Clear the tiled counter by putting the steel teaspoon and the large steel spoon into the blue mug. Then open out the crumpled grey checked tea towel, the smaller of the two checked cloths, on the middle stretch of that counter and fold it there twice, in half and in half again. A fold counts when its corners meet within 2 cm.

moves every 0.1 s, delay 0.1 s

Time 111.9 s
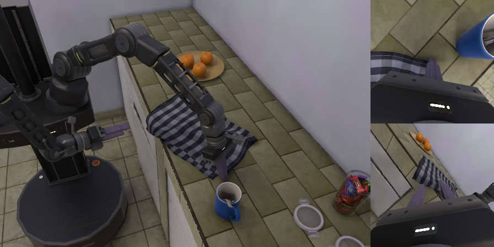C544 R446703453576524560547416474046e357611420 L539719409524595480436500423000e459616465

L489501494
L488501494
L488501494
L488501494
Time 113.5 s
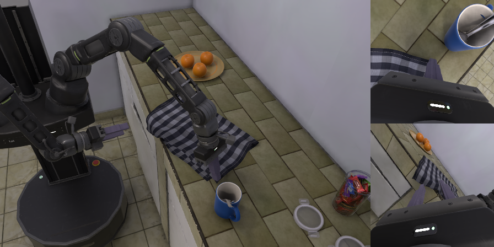C544 R446703453576524560547416474046e357611420 L531714404522595479428501431006e456612466

L497498500501517501500
L496498500501518500500
L496498500501518500500
L496498500501517500500
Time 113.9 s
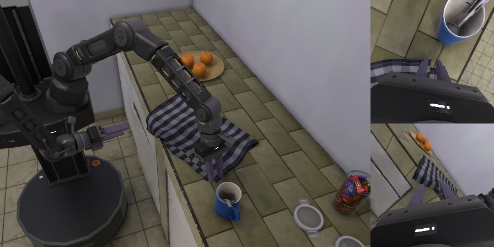C544 R446703453576524560547416474046e357611420 L530714404516596475414501450026e458613468

L496498500501517500500
L496498499501517501500
L495499500501517501500
L495498500501517500500
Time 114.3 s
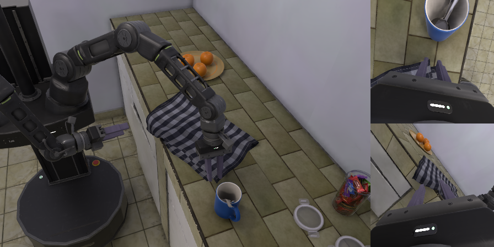C544 R446703453576524560547416474046e357611420 L529713404508596474403501474026e461616469

L496498501501517500500
L496498500501518500500
L496498501501517500500
L495498501501517501500
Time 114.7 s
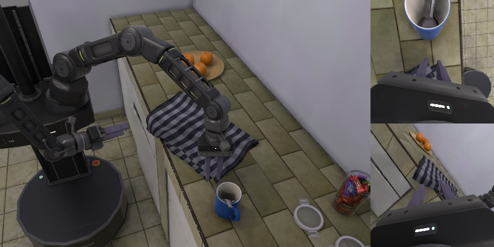C544 R446703453576524560547416474046e357611420 L528713404501597474400501501026e463620469

L496499501501516500500
L497499500501510500500
hold
hold
